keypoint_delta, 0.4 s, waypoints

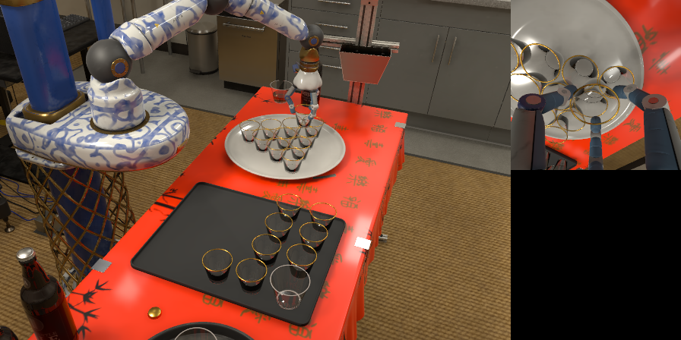R 174 744 1379, 0 100 0, 99 0 -13, 60, tips 0 -40 146, 32 18 146, -33 19 147. Base. Camera 865, 1 58 81, 100 -1 0

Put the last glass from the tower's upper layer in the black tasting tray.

R499488497514500497484500501t500509498i489495497m511493497 B500500500
